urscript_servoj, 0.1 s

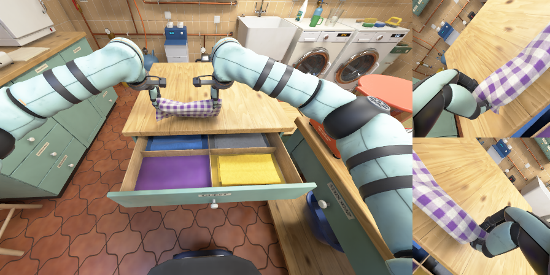R joints 98 41 -60 83 93 -104 93, 646 -62 918, -11 0 -99, 99 0 -11, 1, tips 14 34 103, 18 47 105, 3 48 104. L joints 94 54 -59 90 95 -99 86, 647 151 918, -11 0 -99, -99 0 11, 0, tips 14 -35 103, 18 -48 105, 4 -47 104. Torso joints 136. Base. Head -3 34. Camera 226 -4 1236, 64 -4 -77, -5 -100 1
servoj([1.7125, 0.7141, -1.0498, 1.4496, 1.6291, -1.8148, 1.6255]) # right
rq_move(253) # right
set_thumb([0.014, 0.034, 0.103]) # right
set_index([0.018, 0.047, 0.105]) # right
set_middle([0.003, 0.048, 0.104]) # right
servoj([1.6337, 0.9464, -1.0245, 1.5650, 1.6560, -1.7290, 1.4941]) # left
rq_move(255) # left
set_thumb([0.014, -0.035, 0.103]) # left
set_index([0.018, -0.048, 0.105]) # left
set_middle([0.004, -0.047, 0.104]) # left
set_torso([0.136])
set_base([0.000, 0.000, 0.0000])
set_head([-0.0521, 0.6001])

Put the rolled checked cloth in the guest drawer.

servoj([1.7193, 0.7436, -1.0750, 1.5778, 1.7081, -1.8773, 1.7580]) # right
rq_move(255) # right
set_thumb([0.015, 0.046, 0.098]) # right
set_index([0.017, 0.038, 0.101]) # right
set_middle([0.003, 0.045, 0.103]) # right
servoj([1.6139, 1.0303, -1.0308, 1.7087, 1.7232, -1.7665, 1.5739]) # left
set_thumb([0.014, -0.047, 0.098]) # left
set_index([0.018, -0.038, 0.101]) # left
set_middle([0.003, -0.044, 0.103]) # left
set_head([-0.0524, 0.6018])
